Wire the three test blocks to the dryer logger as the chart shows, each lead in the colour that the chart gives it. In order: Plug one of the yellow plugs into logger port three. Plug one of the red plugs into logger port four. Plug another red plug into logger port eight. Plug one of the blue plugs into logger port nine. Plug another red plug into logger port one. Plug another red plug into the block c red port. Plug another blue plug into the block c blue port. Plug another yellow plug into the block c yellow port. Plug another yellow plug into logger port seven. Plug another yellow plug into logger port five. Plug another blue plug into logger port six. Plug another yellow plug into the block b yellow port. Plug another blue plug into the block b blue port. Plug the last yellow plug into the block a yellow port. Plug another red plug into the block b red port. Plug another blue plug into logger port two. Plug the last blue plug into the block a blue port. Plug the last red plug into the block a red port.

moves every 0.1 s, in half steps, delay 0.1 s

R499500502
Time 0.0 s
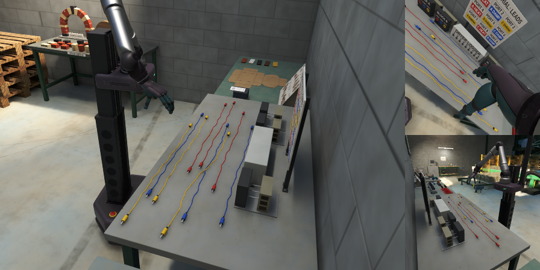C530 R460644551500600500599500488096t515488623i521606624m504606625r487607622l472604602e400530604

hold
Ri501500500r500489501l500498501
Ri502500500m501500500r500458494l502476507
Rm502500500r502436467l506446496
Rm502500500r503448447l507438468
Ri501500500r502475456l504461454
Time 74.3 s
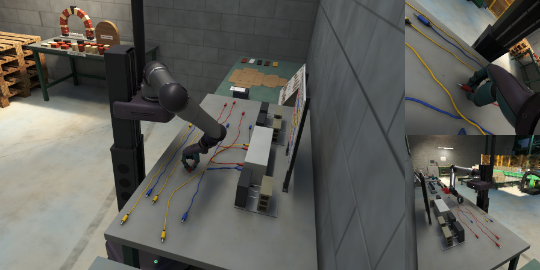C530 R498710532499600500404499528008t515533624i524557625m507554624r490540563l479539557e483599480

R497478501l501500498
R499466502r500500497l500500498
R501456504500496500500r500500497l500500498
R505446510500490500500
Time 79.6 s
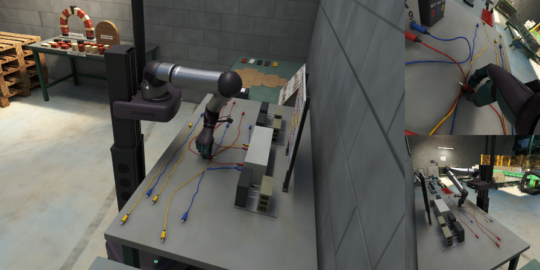C530 R519709557510599495456500410017t515531624i524563625m506563625r490540566l479539560e533600520

Rt500504500i500496500m500495500
Ri500496500m500495500
Rt500499500i500501500m500495500
Rt500503499i500499500m500498499
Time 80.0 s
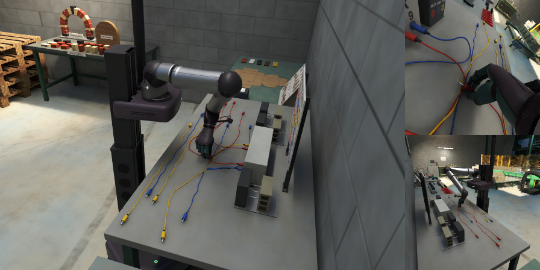C530 R519709557510599495456500410011t515533625i524560625m506558626r490540566l479539560e533600520

Rt501511497i499496499m500496498r500500498l500500498
Rt501517495i499493498m499495497r500500497l501500497
R498496499t500513496i499494498m499495497
R498488499i499493498m499494497r500500497l501501497
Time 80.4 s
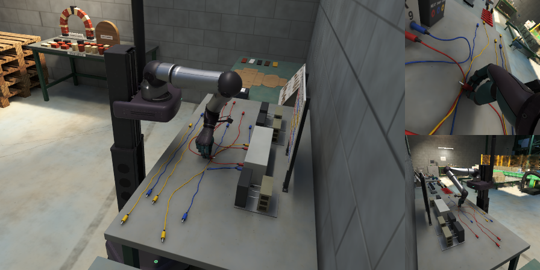C530 R519709557510599495456500410009t516535624i524560625m506557626r490540564l479539558e533600520

R498478499r500500497
R498470499t501512496l500500498
R501460503r500500497l500500498e491474490
R507448511499498502500t501513496m500493497l500500498e492468497
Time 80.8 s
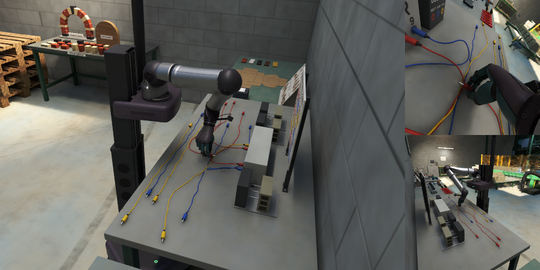C530 R519704557510599495456501410009t515535624i524560626m506557625r490540561l479540555e532597520

R518444527501494504500r500501497l500501498e499468510
R536448550501490504500l500501498e511472529
R554462578502486505500t501514496i499492498r500501498e525488555
R571478601502482507500t501514495r500501498l500501498e538506574
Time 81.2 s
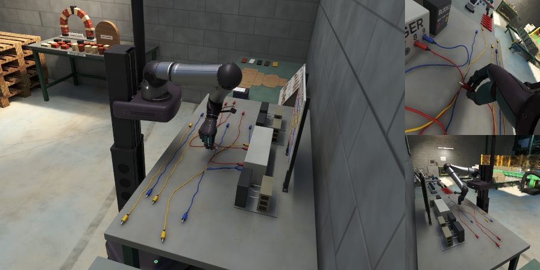C530 R525696564508600496461500408009t515535624i524560626m506557625r490541558l478541552e533592524

R582492617503480510500t501515495m500492497e543522589
R586504625505478510500t501516495i498492497r500501499l500501499
R583508622505478510500t502517494i498491497m499491496r500502499
R576510611504482508500t502518494m499490496
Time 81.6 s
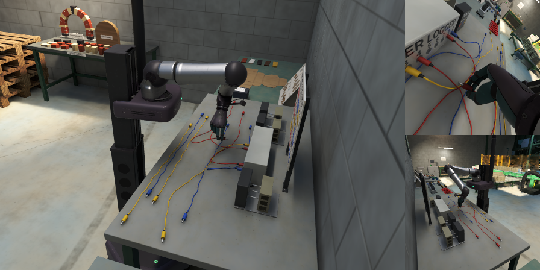C530 R539695585502600499472499404008t515535624i524560626m507557626r490542556l478542551e540596540

R562508591503488503500
R545506566502492501500
R527502539
R512500519
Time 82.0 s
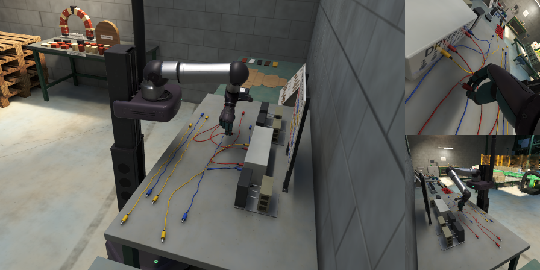C530 R548697598500600500478500402008t515535624i524560626m507557626r490543556l478542551e543599552

hold
hold
hold
hold
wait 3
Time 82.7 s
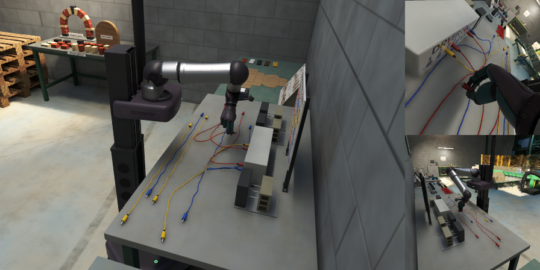C530 R549697599500600500478500402008t515536624i524560626m507557626r490543556l478542551e543600553

hold
R497498497
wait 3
R518506491500504500500
R539514486500510500500e501522492
R562520479500514500500e501524492
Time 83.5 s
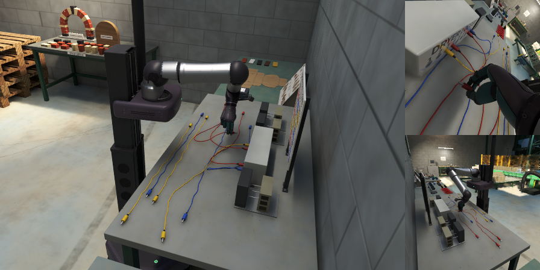C530 R550697598500600500477500403008t515536624i524560626m507557626r490543556l478542551e543601552

R574520477500514500500e501526496
R571516478500510500500
R564510480
R548502485
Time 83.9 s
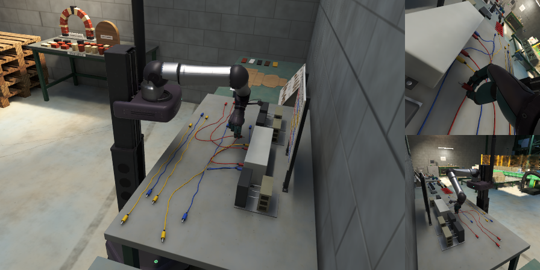C530 R562701595500600500470500405008t515536624i524560626m507557626r490543556l478542551e543604552

R536500487
R525498490
R520498492
hold
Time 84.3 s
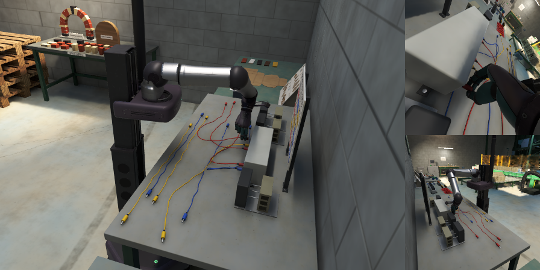C530 R569701593500600500469500405008t515536624i524560626m507557626r490543556l478542551e543605552

R505498498
hold
hold
hold
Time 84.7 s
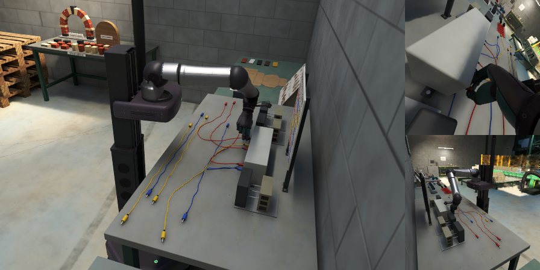C530 R570701593500600500470500405008t515535624i524560626m507557626r490543556l478542551e543605552

R504500495t502520492i498489496m499489494
R510500495t502521492
R515498494
R518496496
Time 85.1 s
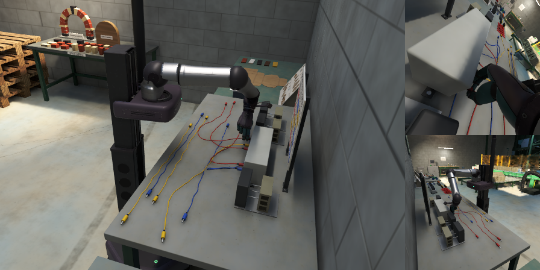C530 R571701592500600500470500405008t514536624i523559626m506557626r490543556l478542551e543605552

R520496496
R522496497
R525496496
R527496495
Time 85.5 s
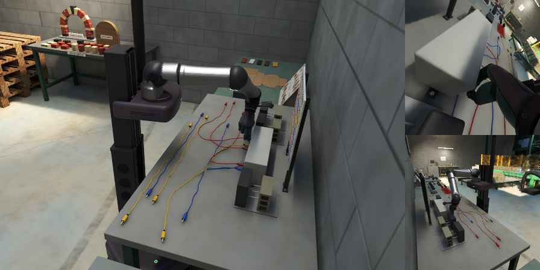C530 R573701592499600500469499405008t514536624i523560626m506557626r490543556l478542551e543605553

R525496494
R518496496
hold
hold
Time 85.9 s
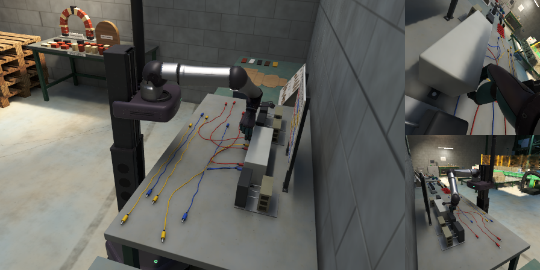C530 R574701592498600500469499405008t513537624i523561626m506558626r490543556l478542551e543606554

R503498497t502510497i499494498m500494497
R491500497501500496500t500499500i500499500m500499500
R489500496t500498500i500502500m500502500
R489500496t500496500i500504500m500504500
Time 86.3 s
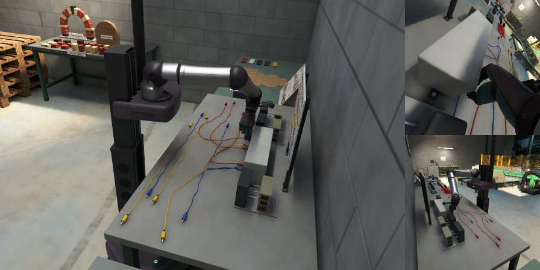C530 R573701592500600500469500405011t514534624i523561626m506558626r490543556l478542551e543605553

R484490499t500493500i500508500m500510500r500499502l500499501
R475476504t501492500i500505500m500509500r500496504l501497503
R464458519t501495500i500502500m500505500r500499505l500499504
R459448539500498500500i500499499m500500499r500499503l500499503
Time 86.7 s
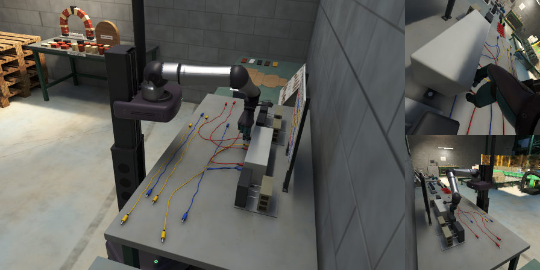C530 R571699592500600500469500405025t514527624i523568626m506567626r490541558l478540553e543604552

R465450570500486500500t501500500r499501505l501500506
R479460598500472500500
R495472625500452500500
R509484641500436500500r500500502e498504616
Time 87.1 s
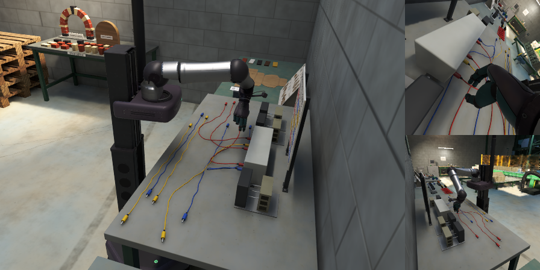C530 R566691605500600500479500402025t515527624i523566625m506566625r490541564l479539559e543599557

R516492645500426500500e493512618
R518498644500420500500
R520498638500416500500r500499501
R521498634501414498500
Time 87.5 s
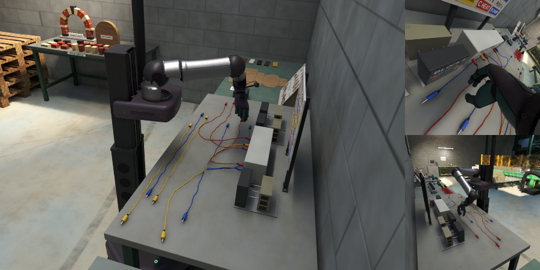C530 R569690633499600500528500404025t515527624i523566625m506566625r490541565l479540559e541600581

R520498632501414498500
R520498632501414498500
R523498637501414498500
R523502641503416499500
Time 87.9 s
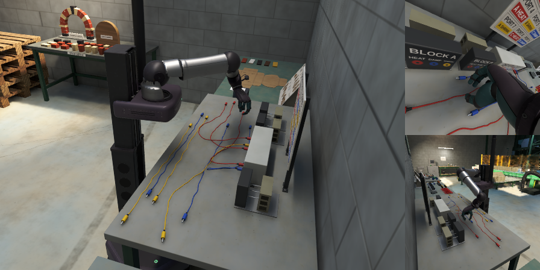C530 R573690656499600499571500430025t515527624i523566625m506566625r490540566l479540559e537600595

R522510639503422499500
R521522630503432499500
R515540603501448498500
R513554572501464498500
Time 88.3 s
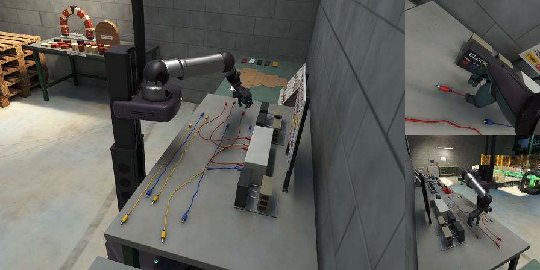C530 R577694679499600499593501464025t515527624i523566625m506566625r490540566l479540559e532606607

R506556538503480499500
R504548514503490499500
R501530503
hold
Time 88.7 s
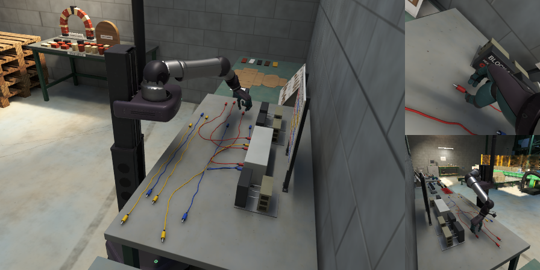C530 R578702684499600499596501473025t515527624i523566625m506566625r490540566l479540559e529612611

hold
hold
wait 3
R499512497
R501526498501502498500
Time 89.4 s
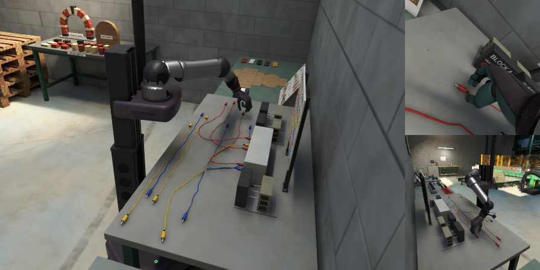C530 R578703684499600500596500473025t515527624i523566625m506566625r490540566l479540559e529613611

R501534498
R499530497
R499524497
R499516497
